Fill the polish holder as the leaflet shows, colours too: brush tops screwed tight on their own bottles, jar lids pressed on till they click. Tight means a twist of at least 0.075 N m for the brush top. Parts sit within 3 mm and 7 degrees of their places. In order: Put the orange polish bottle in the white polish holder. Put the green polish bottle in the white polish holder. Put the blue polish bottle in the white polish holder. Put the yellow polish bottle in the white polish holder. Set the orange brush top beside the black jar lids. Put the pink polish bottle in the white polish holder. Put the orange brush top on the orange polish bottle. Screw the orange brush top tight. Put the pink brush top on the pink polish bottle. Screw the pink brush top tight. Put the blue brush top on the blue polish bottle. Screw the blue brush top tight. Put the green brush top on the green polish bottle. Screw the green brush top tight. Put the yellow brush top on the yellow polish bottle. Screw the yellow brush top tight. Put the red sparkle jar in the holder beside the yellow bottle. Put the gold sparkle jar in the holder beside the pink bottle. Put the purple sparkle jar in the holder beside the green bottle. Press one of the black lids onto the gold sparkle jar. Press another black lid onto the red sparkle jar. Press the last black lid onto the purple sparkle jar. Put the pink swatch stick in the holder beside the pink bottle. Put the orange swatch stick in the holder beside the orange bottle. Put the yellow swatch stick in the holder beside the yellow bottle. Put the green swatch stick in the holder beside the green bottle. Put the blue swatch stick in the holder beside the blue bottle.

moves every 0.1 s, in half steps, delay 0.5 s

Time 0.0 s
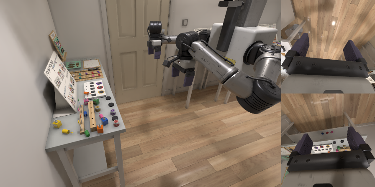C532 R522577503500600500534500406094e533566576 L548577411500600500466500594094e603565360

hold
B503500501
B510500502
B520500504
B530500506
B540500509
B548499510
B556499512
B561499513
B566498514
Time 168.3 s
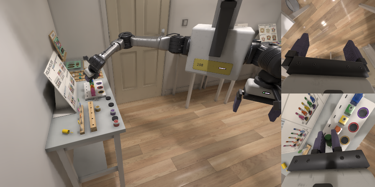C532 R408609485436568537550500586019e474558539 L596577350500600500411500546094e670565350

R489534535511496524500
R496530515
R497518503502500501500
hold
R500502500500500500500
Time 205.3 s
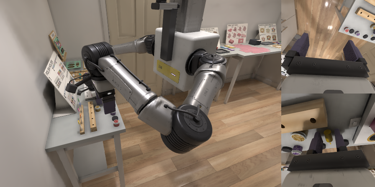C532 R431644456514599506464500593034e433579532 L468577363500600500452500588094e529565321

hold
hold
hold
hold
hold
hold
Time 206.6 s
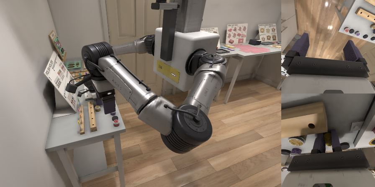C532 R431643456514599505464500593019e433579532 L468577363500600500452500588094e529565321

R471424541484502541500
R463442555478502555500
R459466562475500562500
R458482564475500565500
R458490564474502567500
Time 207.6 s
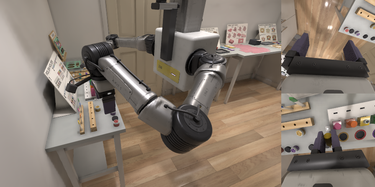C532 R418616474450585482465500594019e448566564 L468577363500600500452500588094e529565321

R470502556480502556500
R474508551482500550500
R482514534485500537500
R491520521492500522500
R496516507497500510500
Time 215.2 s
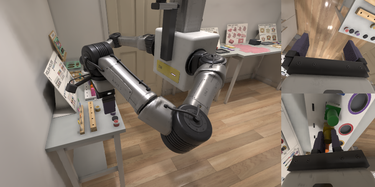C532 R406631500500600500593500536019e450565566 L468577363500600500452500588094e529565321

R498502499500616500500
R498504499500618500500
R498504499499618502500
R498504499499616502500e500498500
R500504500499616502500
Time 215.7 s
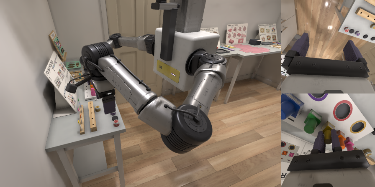C532 R406631500500600500584500446019e450565566 L468577363500600500452500588094e529565321

R498504499500616500500
R498504499500616500500
R498504499500616500500
R500504500499618502500e500498500
R500504500500614500500
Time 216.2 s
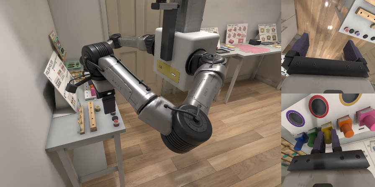C532 R406631500500600500494500400019e450566566 L468577363500600500452500588094e529565321

R500504500500606500500
R500504500502594501500
R500502500502578501500
R500502500500556500500
R499502502500530500500
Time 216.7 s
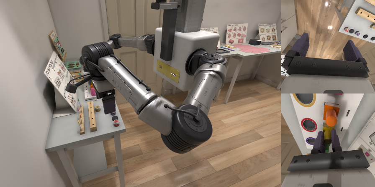C532 R406631500500600500410500457019e450566566 L468577363500600500452500588094e529565321

hold
R500502500
hold
R500502500499500502515
R500502500499500502507
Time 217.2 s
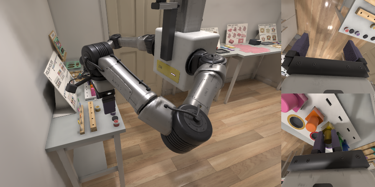C532 R406631500501600500403500525019e450567566 L468577363500600500452500588094e529565321

hold
R500502500500498500500
R500500500500492500500
R500500500500474500500
R500500500500452500500
R500500500500428500500
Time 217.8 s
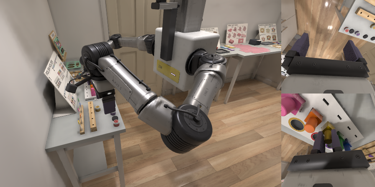C532 R406631500500600500404500527033e450567566 L468577363500600500452500588094e529565321

R500500500500410500500e497494497
R500500500500398500500
R498498499500390500500
R500500500500386500500
R500500500500384500500
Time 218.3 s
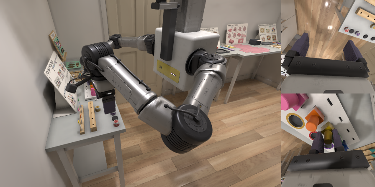C532 R406631500500600500400500502026e450567566 L468577363500600500452500588094e529565321

R500500500500386500500e498494499
R500500500500386500500
R498500499500386500500
R500500500500386500500
R500500500500386500500
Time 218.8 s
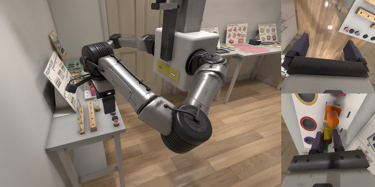C532 R406631500500600500450500413026e450566566 L468577363500600500452500588094e529565321

R500500500500384500500
R500500500500386500500e497494497
R500500500500386500500
R500500500500386500500
R502500501500384500500
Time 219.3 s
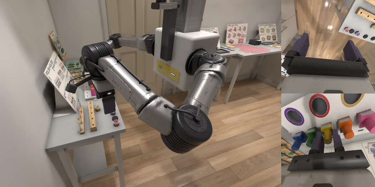C532 R406631500500600500549500413026e450566566 L468577363500600500452500588094e529565321

R500500500500384500500
R500500500500386500500e498494499
R500500500500386500500
R500500500500388500500
R500502500500394500500
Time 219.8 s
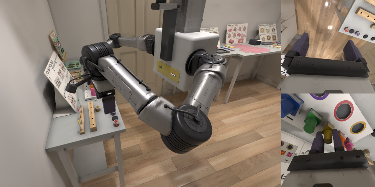C532 R406631500500600500600500499026e450565566 L468577363500600500452500588094e529565321

R500500500500406500500
R500500500499426502500
R500500500499448502486
R500500500500472500500
hold
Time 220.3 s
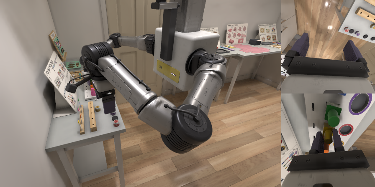C532 R406632500500600500554500584026e449565566 L468577363500600500452500588094e529565321

hold
hold
hold
R500500500500506500492
R500500500500526500500
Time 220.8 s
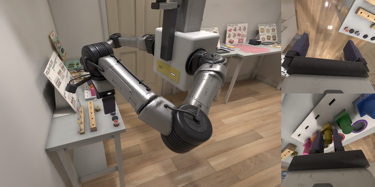C532 R406632500500600500516500599020e450565566 L468577363500600500452500588094e529565321

R499500502500548500500e497492497
R500500500500572500500
R500500500500590500500
R500500500500602500500
R500500500500610500500
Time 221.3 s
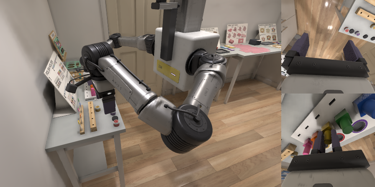C532 R406632500500600500523500597019e450565566 L468577363500600500452500588094e529565321

R500500500500614500500
R500500500500616500500
R500500500500616500500
R500500500500614500500e498496499
R500500500500614500500
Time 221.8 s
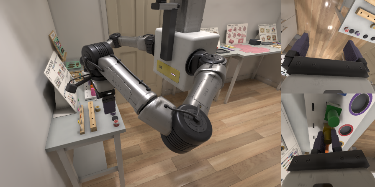C532 R406632500500600500587500549019e450565566 L468577363500600500452500588094e529565321

R498500499500614500500
R498500499500614500500
R500500500500614500500
R500500500500614500500
R500500500500614500500e498496499
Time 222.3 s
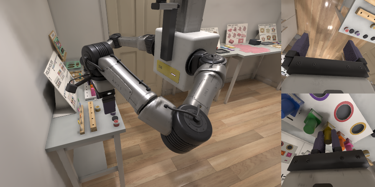C532 R406632500500600500586500450019e450565566 L468577363500600500452500588094e529565321

R498500499500616500500
R498500499499616502500
R500500500499614502500
R500498500499614502500
R498498499500614500500
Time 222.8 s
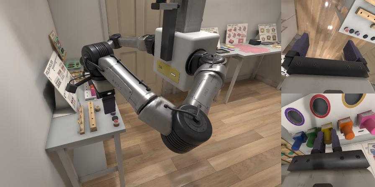C532 R406632500500600501490501401019e450566566 L468577363500600500452500588094e529565321

R498500499500612500500e498496499
R498500499500606500500
R498500499499594502500
R498500499500578500500
R500500500500556500500
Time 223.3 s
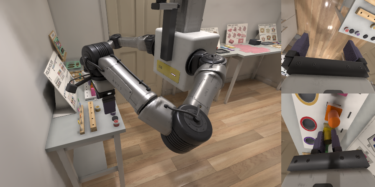C532 R406632500500600500414500449019e450567566 L468577363500600500452500588094e529565321

R499500502500530500500
hold
hold
R500500503500502500514
R500500503500502500509
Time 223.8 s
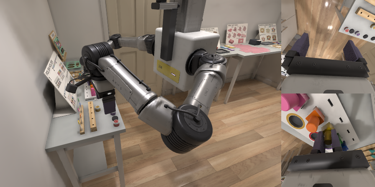C532 R406632499500600500403500524019e450567566 L468577362500600500452500588094e529565321

hold
hold
hold
R500500500
R500496500
R500484500
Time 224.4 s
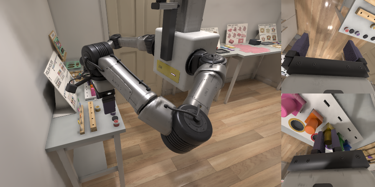C532 R406632499500600499403500526024e450567566 L468577362500600500452500588094e529565321

R503470497
R507456488502496501500
R518450471502488501522
R536458444500476500500
R549474421498466499500e471498463
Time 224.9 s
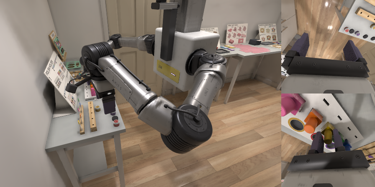C532 R406631500500600500404500526028e450566566 L468577363500600500452500588094e529565321

R555490411501462498500e464502455
R558496408500460500500e460506441
R560500407500460500500
R560500407500460500500
R559502409500460500500
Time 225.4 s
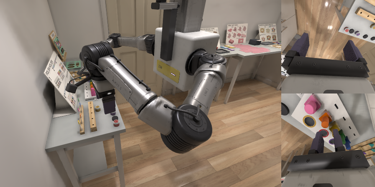C532 R414620486500600500400500507041e447565563 L468577363500600500452500588094e529565321

R559500409498462499500
R558500408498462499500e465508410
R558500408500460500500e468504404
R559500409500460500500e473506403
R559500409500460500500e480508395
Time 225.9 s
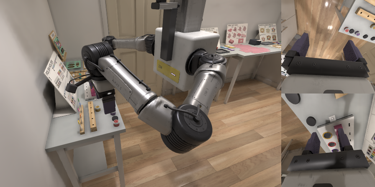C532 R428620465499600500403500474050e436568545 L468577363500600500452500588094e529565321

R559500409500460500500e485508395
R558500408500462500500e491508394
R558500408500462500500e498506392
R559504409500460500500e505506390
R558512410498462499500e513510392
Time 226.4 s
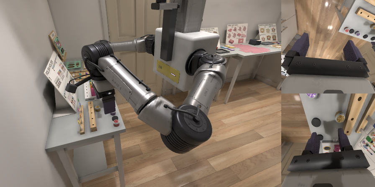C532 R445620438500600500421500439050e428570520 L468577363500600500452500588094e529565321

R554528418498466499500e519520404
R542548436500472500500e520530428
R527560458500480500500e518532453
R514552480
R504532495
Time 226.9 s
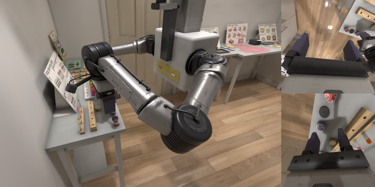C532 R458621416500600500444500417050e428572491 L468577363500600500452500588094e529565321

R500516500
hold
hold
R502506501
R504516501500498500500
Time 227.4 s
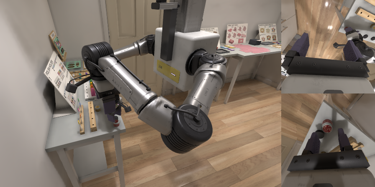C532 R465633406500600501457500410050e432579480 L468577363500600500452500588094e529565321

R504528501
R503536500
R502532501
R500522500
hold
R500504500
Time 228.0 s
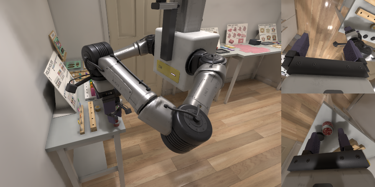C532 R466636406500600500458500409050e433581480 L468577363500600500452500588094e529565321

hold
R500500500500500500476
hold
hold
hold
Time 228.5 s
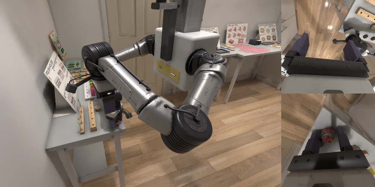C532 R466642406500600500458500409050e434584480 L468577363500600500452500588094e529565321

hold
hold
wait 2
R500500500500500500492
hold
hold
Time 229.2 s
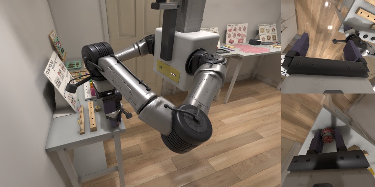C532 R466642406500600500458500409033e434584480 L468577363500600500452500588094e529565321

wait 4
R500488500
R499474504
R491460521
R479456542
R466464567e475468575
R457480587e477472595
R454492597
R455498600
R453500599
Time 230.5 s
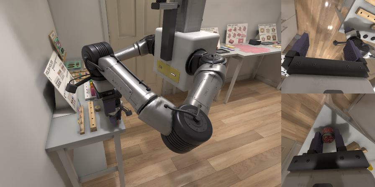C532 R464634410500600500458500409033e431580484 L468577362500600500452500588094e529565321

R453500599
R453500599e513480611
R453502599e519478609
R453500599500500500500e528482608
R453500599e535484606
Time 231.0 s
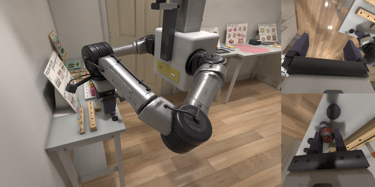C532 R452632435500600500458500409033e428575512 L468577363500600500452500588094e529565321

R453500599e540482600
R453500599e545482596
R453500599e549482589
R453500599e551482580
R453502599e551482573
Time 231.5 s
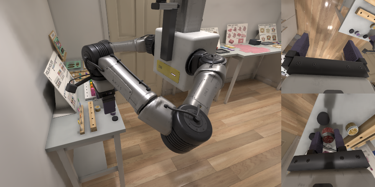C532 R440632461500600500458500409033e435570541 L468577363500600500452500588094e529565321

R453502596e551484565
R455504590e547482556
R461508579
R473512558
R485514534
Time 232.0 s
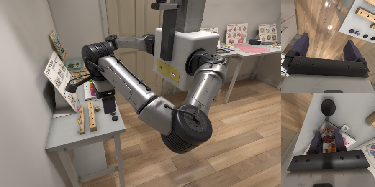C532 R428632487500600500458500409033e448566564 L468577363500600500452500588094e529565321

R493510512
hold
hold
hold
hold
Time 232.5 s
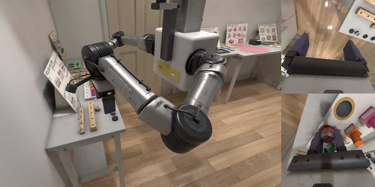C532 R420634504500600500458500409033e457563573 L468577363500600500452500588094e529565321

R501504498
R501510498502500501500
R500512500
R498512499
R500512500
R500512500
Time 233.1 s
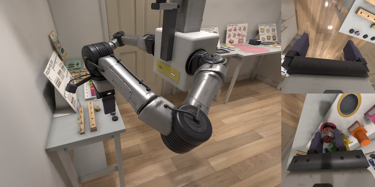C532 R420635505500600500458500409033e457563573 L468577363500600500452500588094e529565321

R500512500
R500512500
R500512500
R500508500
hold
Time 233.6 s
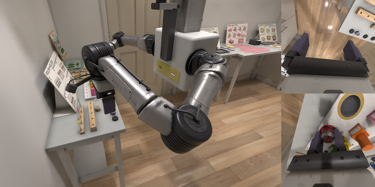C532 R420638505499600501458500409033e456564573 L468577363500600500452500588094e529565321

hold
hold
hold
R500502500
hold
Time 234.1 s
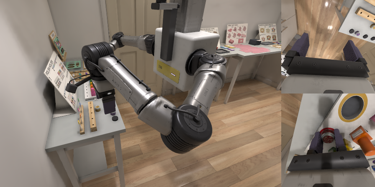C532 R419640505499600501458500409033e455565572 L468577363500600500452500588094e529565321

hold
R500502500499500502514
R500502500499500502508
R500502500500500500500
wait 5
R500496500
R500486500
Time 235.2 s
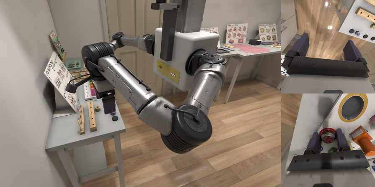C532 R419641505499600500458500409040e456565572 L468577363500600500452500588094e529565321

R501470498
R502446494500498500500
R503428484500494500509
R506422461500486500500
R511432436500478500500
R516454415500472500500
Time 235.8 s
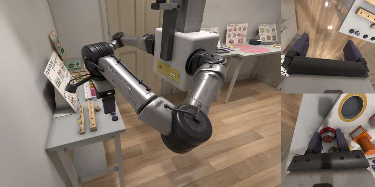C532 R420639505499600500458500409041e456564573 L468577363500600500452500588094e529565321

R519478401501468498500e441498433
R520492397501466498500
R520498397500464500500
R520500397498464499500
R521502396498466499500
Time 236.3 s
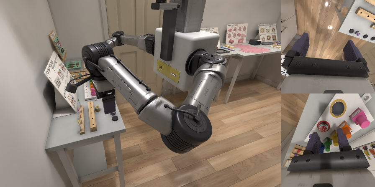C532 R421621495499600500469500405050e451562568 L468577363500600500452500588094e529565321

R521500396500466500500
R520504397500464500500
R519516401498466499500e469506402
R518532411498470499500
R513548433500478500500
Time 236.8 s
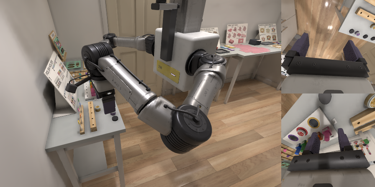C532 R426620468500600500500500400050e436564546 L468577363500600500452500588094e529565321

R510558456500484500500
R505550481
R501532496
R500514500
R498504499
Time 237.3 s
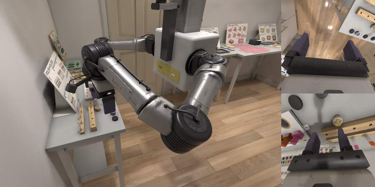C532 R431626441500600500531500405050e428567522 L468577362500600500452500588094e529565321

hold
hold
R500508500
R500516500
R500530500
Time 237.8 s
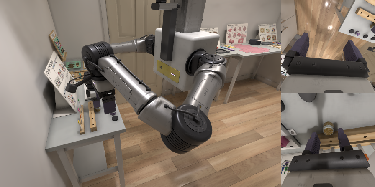C532 R432633439500600500534500406050e428572519 L468577363500600500452500588094e529565321

R500536500
R500532500
R500522500
R500512500
hold
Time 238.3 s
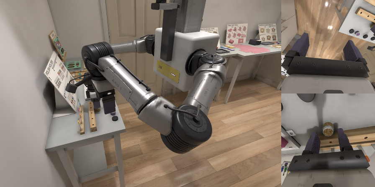C532 R431636438500600500534500406050e429573518 L468577363500600500452500588094e529565321

hold
R500500500500500500476
hold
hold
hold
